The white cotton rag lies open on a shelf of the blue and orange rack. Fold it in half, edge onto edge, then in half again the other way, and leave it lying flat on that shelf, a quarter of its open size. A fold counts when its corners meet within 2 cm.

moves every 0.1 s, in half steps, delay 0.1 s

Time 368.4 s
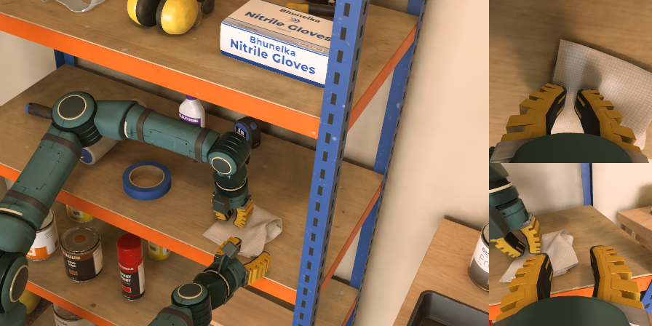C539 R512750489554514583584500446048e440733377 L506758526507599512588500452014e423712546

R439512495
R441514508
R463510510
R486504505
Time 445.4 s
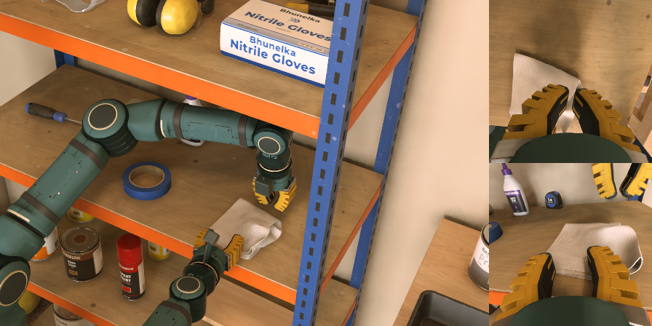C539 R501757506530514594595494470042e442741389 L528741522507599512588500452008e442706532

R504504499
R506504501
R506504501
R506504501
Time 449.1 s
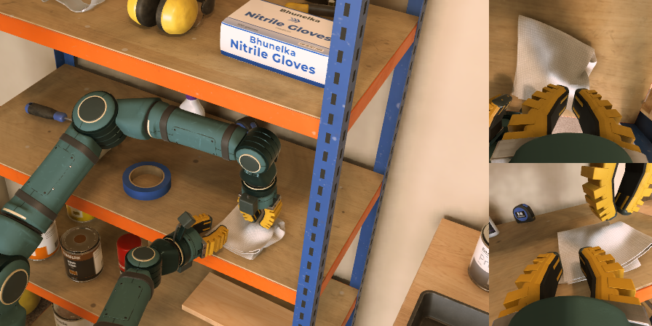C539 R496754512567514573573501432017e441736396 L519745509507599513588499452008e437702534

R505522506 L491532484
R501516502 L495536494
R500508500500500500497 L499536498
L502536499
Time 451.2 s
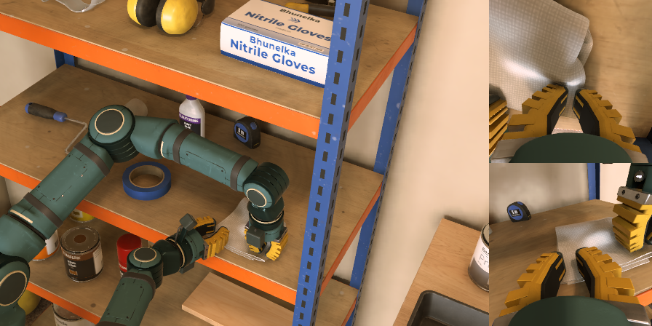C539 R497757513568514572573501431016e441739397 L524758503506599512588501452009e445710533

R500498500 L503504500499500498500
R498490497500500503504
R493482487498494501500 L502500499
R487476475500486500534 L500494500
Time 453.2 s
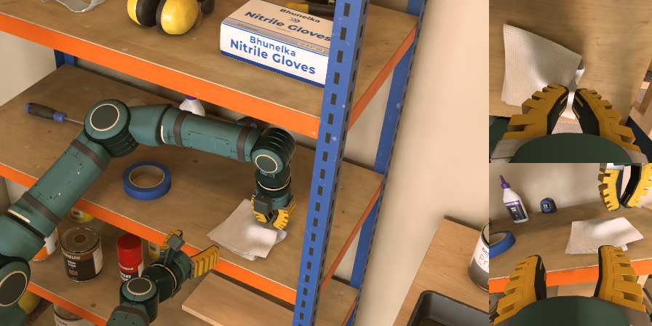C539 R487751495545515588589500454062e439733372 L528742515506599511588500452008e444705531

L515488544502500499500
R500500500500498500500 L509500523
L504500509
hold
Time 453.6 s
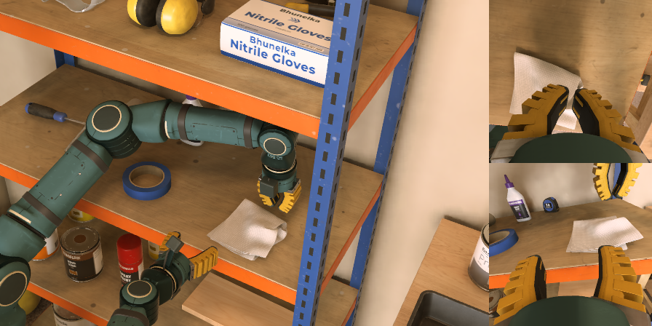C539 R486751494544514589590500456062e439733371 L530741521507599512588500452008e445706530

hold
L498508494
L497516485e502508506
L495526476e503512508
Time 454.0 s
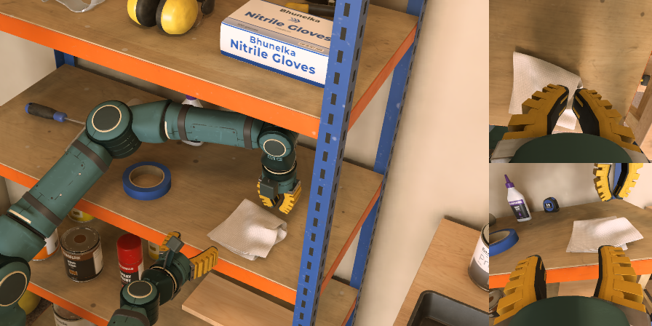C539 R486751494544514589590500456062e439733371 L530742519507599512588500452008e444706531

L497532475
L499534481
L499534486
L499532488
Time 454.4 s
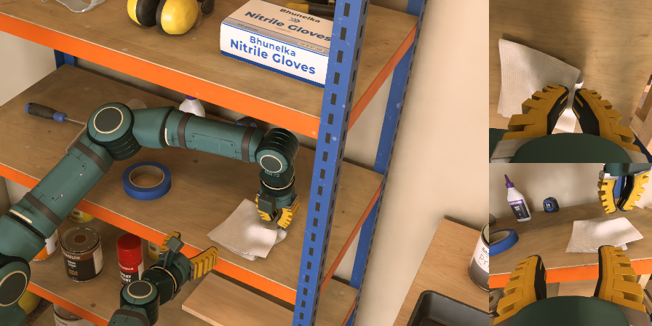C539 R486751494544514589590500456062e439733371 L529748515507599512588500452008e445708532

L499528488
L498526487
L498524487
L499522488
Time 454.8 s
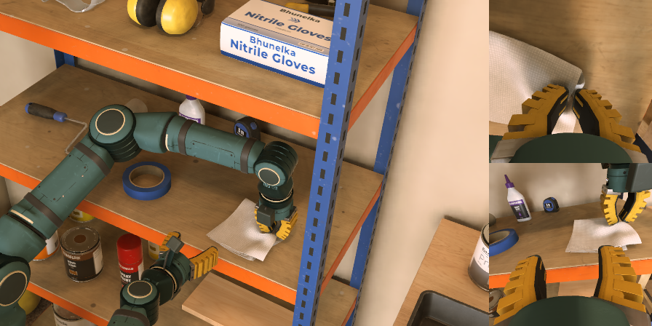C539 R486751494544514589590500456062e439733371 L529755512507599512588500452008e445710533

L499518491
L498510494
L499504498
hold
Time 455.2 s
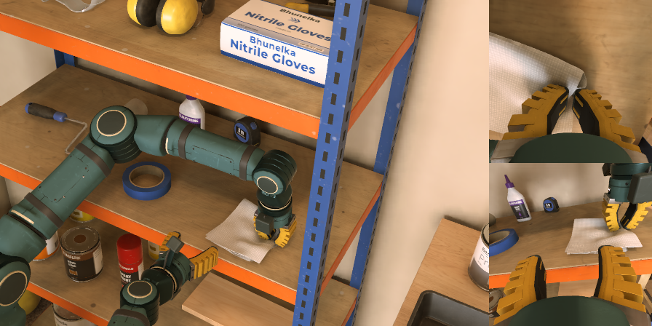C539 R486751494544514589590500456062e439733371 L529757511507599512588500452008e445710533

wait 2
L499502498501500502500
L499504498e504508502
L499506498
L500504500
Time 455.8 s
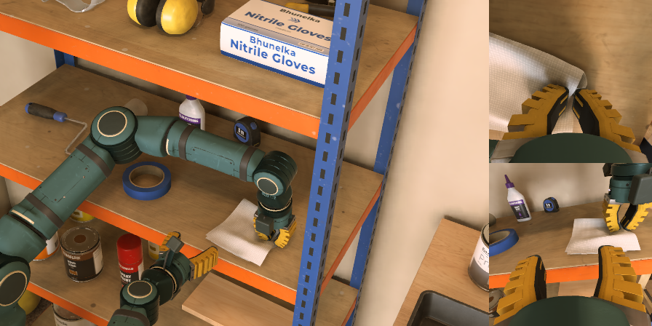C539 R486751494544514589590500456062e439733371 L528758511506599513588501452008e446711533

L500498500
R500500500 L502490499
L500482500
L500472500
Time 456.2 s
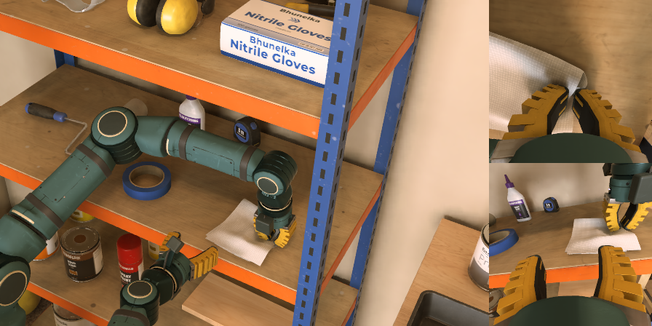C539 R486751494544514589590500456062e439733371 L529756511506599513588501452008e446711533

L500460500
L502450503
L505448516
L508450529e501492492
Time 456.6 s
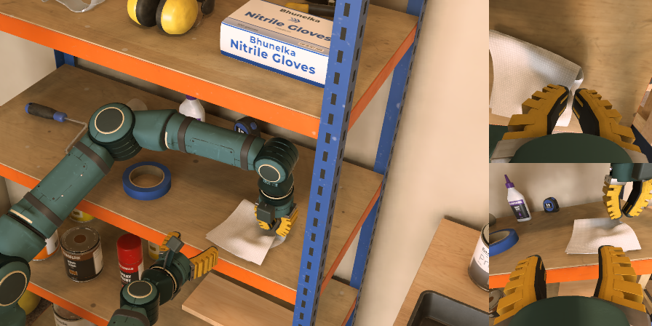C539 R486751494544514589590500456062e439733371 L529747512506599513588500452008e445706530

L498514494e500504503
hold
hold
hold
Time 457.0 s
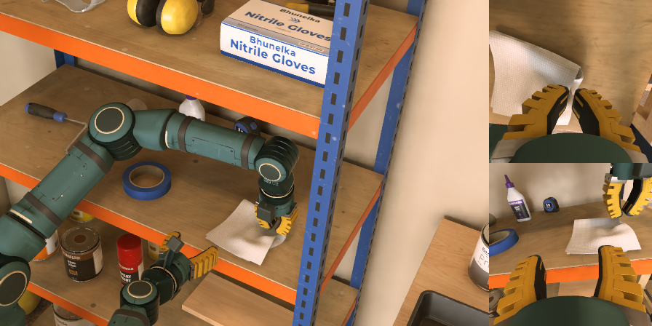C539 R486751494544514589590500456062e439733371 L529749511506599513588501452008e445707531

hold
L507470534
L514446564499500498500
L510454552
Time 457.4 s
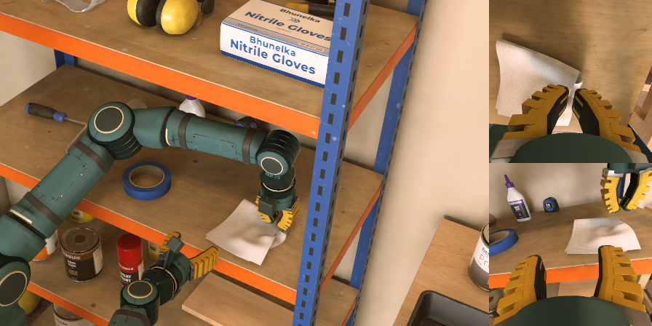C539 R486751494544514589590500456062e439733371 L530743518507599512588500452008e445706530

L504484519
hold
hold
L490504507
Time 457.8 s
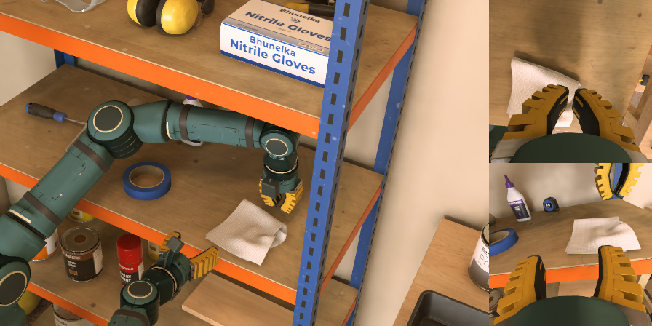C539 R486751494544514589590500456062e439733371 L531741520507599512588500452008e445705530

L480508517
L466516535e466502527
L455522547e456502535
L452530550e450504536
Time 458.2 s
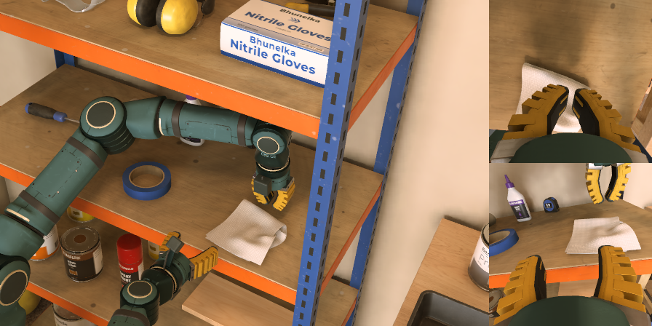C539 R486751494544514589590500456062e439733371 L526743525507599512588500452008e441705533

L457534543
L470538530
L481538519500500503500
L493532510
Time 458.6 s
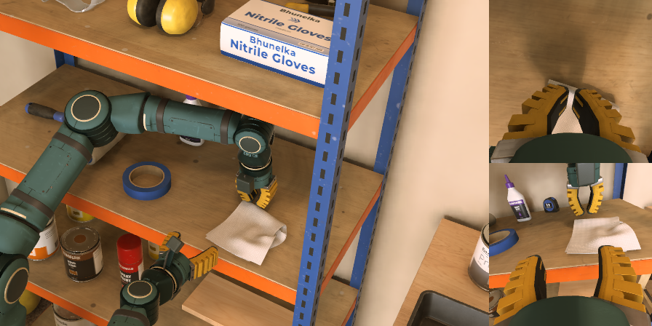C539 R486751494544514589590500456062e439733371 L518751533507599512588500452008e431706540

L500526507
L504522509
L504518509
L503512508
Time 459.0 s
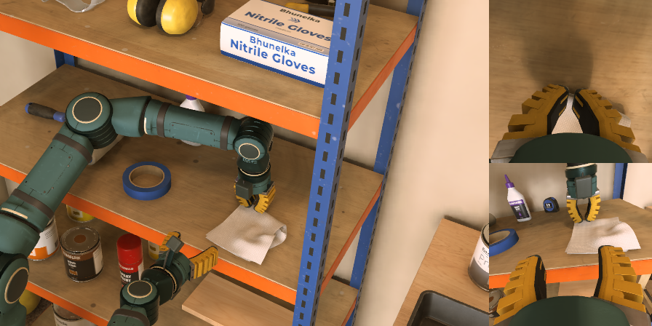C539 R486751494544514589590500456062e439733371 L518756535506599512588501452008e431708541

hold
hold
hold
L500492497
L500484497500498497500
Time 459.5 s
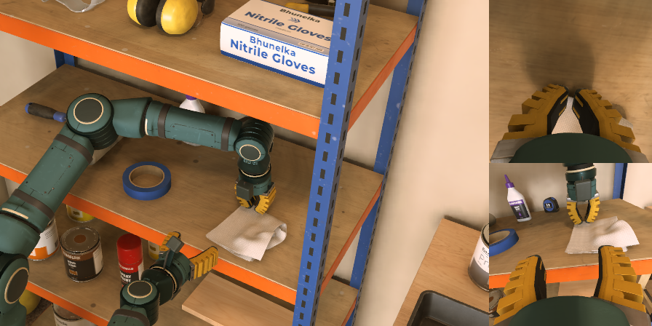C539 R486751494544514589590500456062e439733371 L518757535506599512588501452008e432709541

L502474496
L503468498e502492496
L509456491e510490490
L500502500
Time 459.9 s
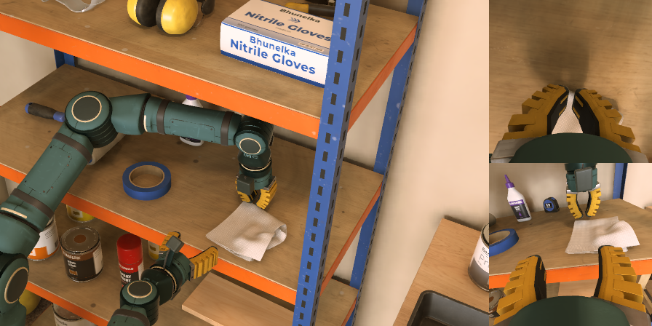C539 R486751494544514589590500456062e439733371 L519750534507599512588499453008e432706540

hold
hold
hold
hold
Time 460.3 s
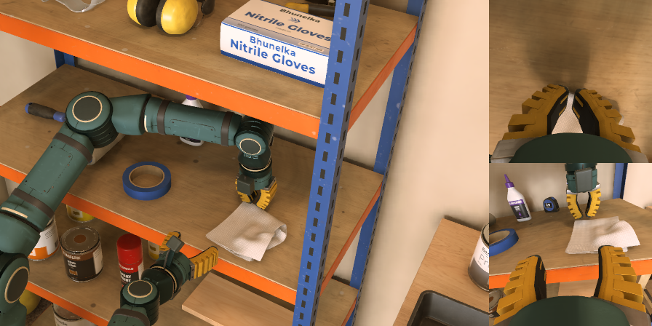C539 R486751494544515589590500456062e439733371 L519752535507599512588500453008e431707540

L511480485
L525464470
L531450458500502500500
L529456459
